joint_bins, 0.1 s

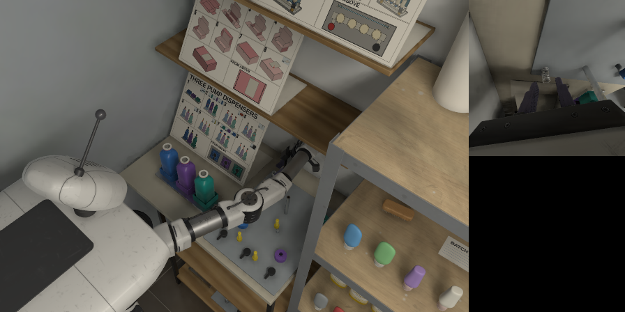R joints 27 86 -86 34 -67 101 -112, 881 -32 67, -25 44 -86, -86 -51 -1, 34. Torso joints 590. Base. Camera 6 -603 1423, 46 43 -78, 67 -74 -1

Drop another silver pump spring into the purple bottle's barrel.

129 126 128 132 127 125 130 80 128 128 128 128
